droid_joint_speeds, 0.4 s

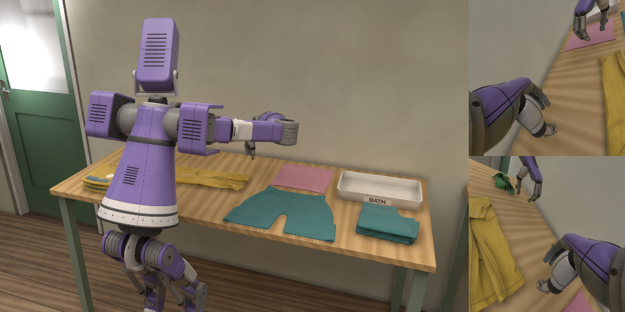R joints 98 53 -88 94 78 -43 4, 563 -182 120, 0 0 -100, 78 63 0, 39, tips 15 20 124, 21 74 126, 4 74 125, -12 75 121. L joints 87 35 -65 75 74 -56 -11, 623 122 122, 0 0 -100, -72 70 -1, 39, tips 15 -20 125, 21 -74 126, 4 -74 125, -12 -75 122. Torso joints 456. Base. Camera -1122 -771 879, 85 34 -39, 37 -93 -1

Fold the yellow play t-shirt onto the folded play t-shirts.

[-0.07, 0.10, 0.06, 0.06, 0.46, -0.02, -0.80, 0.59, 0.000, 0.000, 0.000, 0.000, 0.000, 0.000, 0.000, 0.000, 0.000, 0.000, 0.000, 0.000, 0.05, -0.24, -0.11, 0.00, 0.14, -0.06, -0.28, 0.61, 0.000, -0.003, 0.000, 0.000, 0.000, 0.000, 0.000, 0.003, 0.000, 0.000, 0.000, 0.000, -0.001, 0.000, 0.000, 0.000]
